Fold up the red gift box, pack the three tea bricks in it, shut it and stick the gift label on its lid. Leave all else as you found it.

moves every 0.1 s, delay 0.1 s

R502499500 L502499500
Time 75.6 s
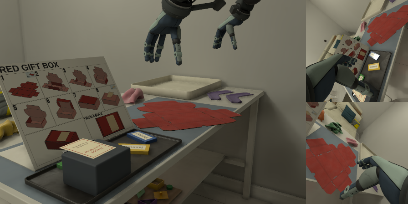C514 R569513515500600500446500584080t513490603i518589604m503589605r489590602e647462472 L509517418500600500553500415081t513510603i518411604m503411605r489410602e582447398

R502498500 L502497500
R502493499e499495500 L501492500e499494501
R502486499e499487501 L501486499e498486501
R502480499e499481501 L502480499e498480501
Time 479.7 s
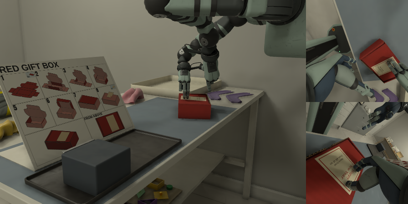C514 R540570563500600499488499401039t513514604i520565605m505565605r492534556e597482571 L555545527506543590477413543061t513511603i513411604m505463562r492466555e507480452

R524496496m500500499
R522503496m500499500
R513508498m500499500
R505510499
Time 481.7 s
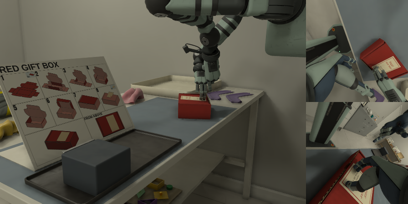C514 R558571561499600500488500401039t513513604i520564605m505564604r492534556e605470578 L556545527506542590477412543061t513511603i513411604m505463562r492466555e507480452

R501503501
R501494502500501499500t498499500i500503500m500504501
R499474512500506500500t498494500i500507500m500508501
R496454523500510500500t500491500i500509500m500510500
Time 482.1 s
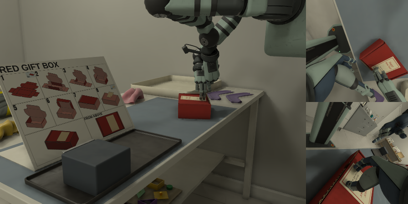C514 R558569562501600500487500401041t512513604i520566605m506567605r492534556e605469578 L555545527506543590477413543061t513511603i513411604m505463562r492466555e507480452

R494450534500515500500t501489500i500510500m500510500 L503498498
R493457540500517500500t501489500i500510500m500510500
R494469535500515500500t500489500i500511500m500510500
R496480524500510500500t500489499m500511500
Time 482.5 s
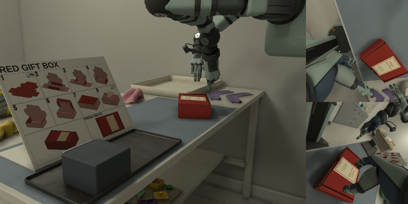C514 R555550577500600500465500406066t513500604i520579605m506579606r492534556e614459582 L556545527506542590477412543061t513511603i513411604m505463562r492466555e507479451

R498490511500505500500t500491499i500508499m500509500
R500496502
hold
hold
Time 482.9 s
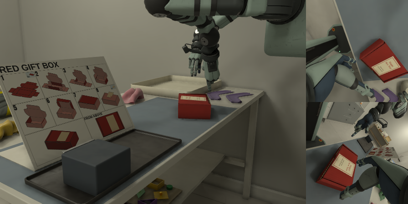C514 R554546581500600500459500409080t513490603i520589604m506590606r492534556e617458583 L555545527506543590477413543061t513511603i513411604m505463562r492466555e507479451

hold
hold
hold
hold
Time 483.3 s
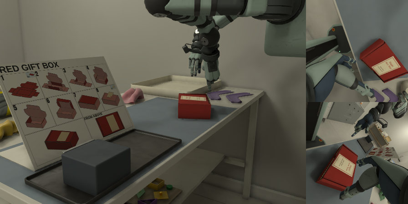C514 R554546581500600500459500409080t513489603i520589604m506590606r492534556e617458583 L555545527506543590477413543061t513511603i513411604m505463562r492466555e507479451

hold
hold
hold
hold
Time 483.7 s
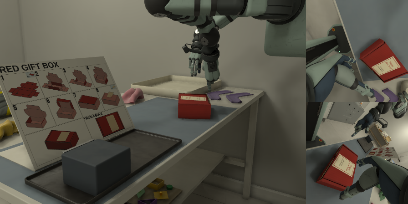C514 R554546581500600500459500409080t513489603i520589604m506590606r492534556e617458583 L555545527506543590477413543061t513511603i513411604m505463562r492466555e507479451

done
